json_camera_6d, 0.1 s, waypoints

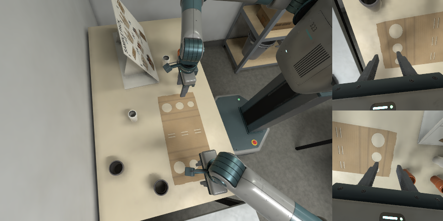R 73 -105 798, -5 38 92, -19 -91 37, 58. L 141 252 661, -5 39 92, -18 -91 38, 58. Camera 779, 6 -39 -92
{"right": {"position": [0.073, -0.105, 0.798], "rotation": [-0.981, 0.153, -0.119, -0.187, -0.910, 0.369], "gripper": 0.058}, "left": {"position": [0.141, 0.252, 0.661], "rotation": [-0.982, 0.150, -0.119, -0.184, -0.908, 0.377], "gripper": 0.058}}

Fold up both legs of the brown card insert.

{"right": {"position": [0.068, -0.085, 0.831], "rotation": [-0.981, 0.150, -0.127, -0.187, -0.909, 0.373], "gripper": 0.058}, "left": {"position": [0.139, 0.265, 0.687], "rotation": [-0.981, 0.148, -0.124, -0.184, -0.908, 0.377], "gripper": 0.058}}
